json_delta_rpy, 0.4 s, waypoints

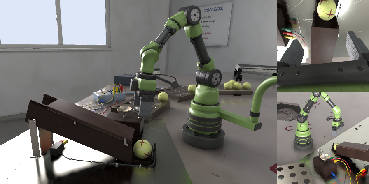R 303 -25 190, 10 -6 -99, 36 93 -2, 94. Camera 666 529 413, -52 -82 -25, -85 53 2

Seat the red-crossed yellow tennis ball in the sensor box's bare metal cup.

{"arm": {"position": {"x": -2.6, "y": 16.1, "z": -115.0}, "rotation": {"roll": 0.9, "pitch": -2.8, "yaw": -16.9}}}
